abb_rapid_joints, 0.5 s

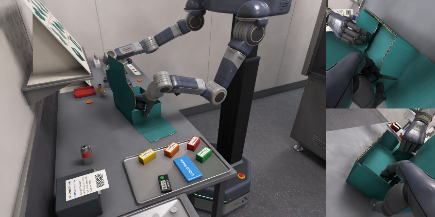R joints 28 65 -70 48 101 -84 -88, 553 -122 38, -2 10 -100, -19 98 10, 44, tips 15 20 124, 21 79 125, 4 79 125, -13 79 121, -27 77 109. L joints -8 33 11 78 32 -92 -94, 560 95 35, 36 0 -93, 1 100 0, 0, tips 15 -36 106, 20 -50 106, 7 -46 62, -10 -43 56, -22 -42 51. Torso joints 603. Base. Camera 840 925 570, -37 -79 -50, -89 45 -4
T_ROB_R: MoveAbsJ [27.9,64.6,-69.5,48.3,100.5,-84.0,-88.0], vmax, fine, tool0;
T_ROB_R: g_MoveTo 43.9;
T_ROB_R: Set_thumb [15.5,20.0,124.0];
T_ROB_R: Set_index [21.1,79.1,125.5];
T_ROB_R: Set_middle [4.4,78.8,125.3];
T_ROB_R: Set_ring [-12.8,78.7,121.2];
T_ROB_R: Set_little [-27.0,76.9,109.1];
T_ROB_L: MoveAbsJ [-7.6,33.0,11.4,78.0,32.1,-92.1,-93.8], vmax, fine, tool0;
T_ROB_L: g_MoveTo 0.0;
T_ROB_L: Set_thumb [14.8,-36.0,105.9];
T_ROB_L: Set_index [19.7,-50.2,106.1];
T_ROB_L: Set_middle [6.5,-45.7,62.0];
T_ROB_L: Set_ring [-10.2,-43.0,55.9];
T_ROB_L: Set_little [-22.0,-41.9,50.6];
Set_torso [603.3];
Set_base [0.0,0.0,0.0];

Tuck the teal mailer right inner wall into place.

T_ROB_R: MoveAbsJ [26.6,64.1,-68.7,44.0,101.3,-85.2,-92.3], vmax, fine, tool0;
T_ROB_R: g_MoveTo 36.4;
T_ROB_R: Set_thumb [15.5,22.9,123.9];
T_ROB_R: Set_index [21.1,73.6,125.4];
T_ROB_R: Set_middle [4.4,75.8,125.3];
T_ROB_R: Set_ring [-12.8,77.9,121.2];
T_ROB_R: Set_little [-28.0,74.5,109.1];
T_ROB_L: MoveAbsJ [-7.6,32.4,11.4,76.8,32.0,-91.5,-94.4], vmax, fine, tool0;
T_ROB_L: g_MoveTo 0.2;
T_ROB_L: Set_thumb [20.0,-54.7,94.9];
T_ROB_L: Set_index [22.5,-36.2,96.5];
T_ROB_L: Set_middle [6.5,-45.2,63.2];
T_ROB_L: Set_ring [-10.6,-42.5,55.6];
T_ROB_L: Set_little [-21.3,-41.1,51.3];
Set_torso [602.5];
